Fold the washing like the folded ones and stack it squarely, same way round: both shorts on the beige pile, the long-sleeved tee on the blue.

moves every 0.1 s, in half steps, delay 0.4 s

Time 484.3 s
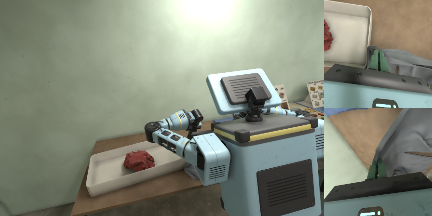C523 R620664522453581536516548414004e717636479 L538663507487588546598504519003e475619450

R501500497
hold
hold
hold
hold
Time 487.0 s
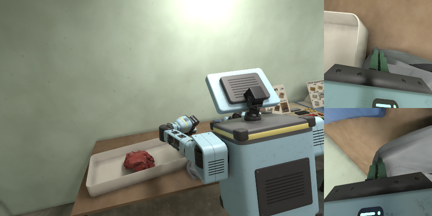C523 R614698557454583532516544411004e698651489 L533698542474590534596520522003e496634468

R494526539 L493528537
R493530537 L493530535
R493530535499502498500 L491528536499498503500
R493530537 L491530536
R494530539498500501500 L493530537498500501500
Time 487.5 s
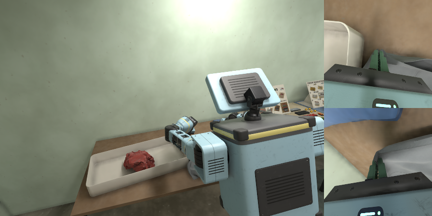C523 R612707567454583530517542411004e688653492 L531706552473591531595521521003e506639472

R494528535 L494526535498500501500
R497516520 L496516521
hold
hold
R500500500 L500500500
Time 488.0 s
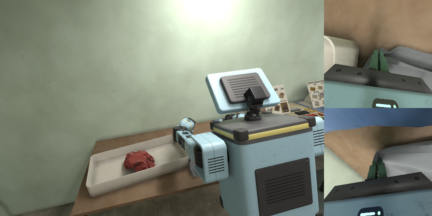C523 R610715577454584529517540410004e674655495 L530714562472592529595522522003e520644475

hold
hold
hold
R500500500499500498516 L500500500500500500517
hold
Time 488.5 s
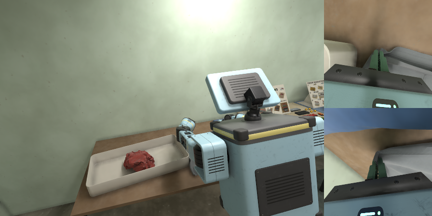C523 R610715578454584529517541410004e673655495 L529714563472591529595522522003e522644476

R500500500500500500500
hold
R500500500500500500520 L500500500500500500520
hold
hold
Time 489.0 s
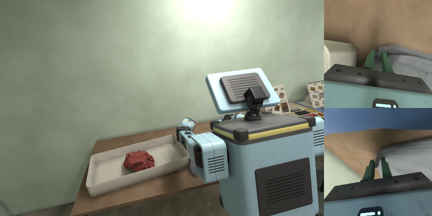C523 R610716578455584529517540410020e673655495 L529714563472591529595522522020e522644476

hold
R499494503500500500505 L500496500500500500505
R500478511504502499500 L501480502
R499464520505502496505 L498464505500500500505
R500458522504504494500 L496458506
